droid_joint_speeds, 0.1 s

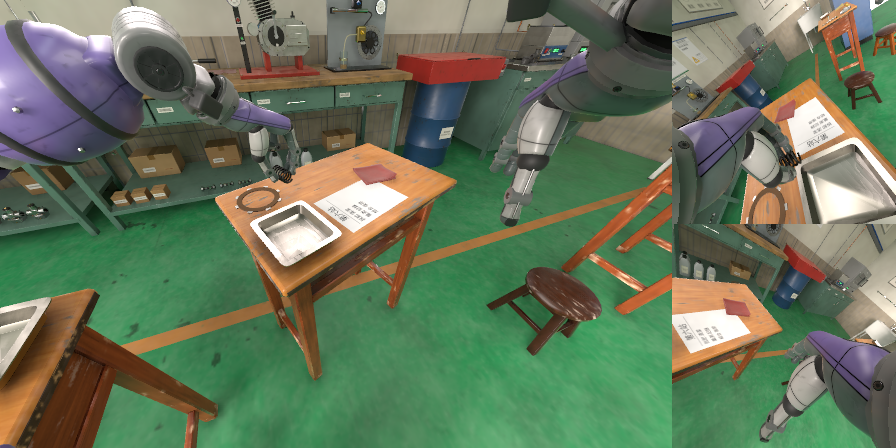R joints 138 30 -66 116 -109 108 -103, 511 -48 957, 0 0 -100, 100 0 0, 96, tips 15 -12 123, 21 106 124, 4 106 125, -13 107 122. L joints 118 81 -60 120 82 -68 23, 524 296 891, 10 -3 -99, -95 29 -11, 19, tips 15 -28 124, 24 -62 126, 7 -63 126, -10 -43 56. Torso joints 213. Head 25 42. Camera 218 36 1100, 67 32 -66, 43 -90 0

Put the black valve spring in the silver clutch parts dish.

[0.00, 0.00, 0.00, -0.01, 0.00, 0.00, 0.00, 0.00, 0.000, 0.000, 0.000, 0.000, 0.000, 0.000, 0.000, 0.000, 0.000, 0.000, 0.000, 0.000, -0.38, 0.11, -0.17, 0.41, -0.44, 0.39, 0.41, 0.95, 0.000, 0.000, 0.000, 0.000, 0.000, 0.000, 0.000, 0.000, 0.000, 0.000, 0.000, 0.000, 0.000, 0.00, 0.00]
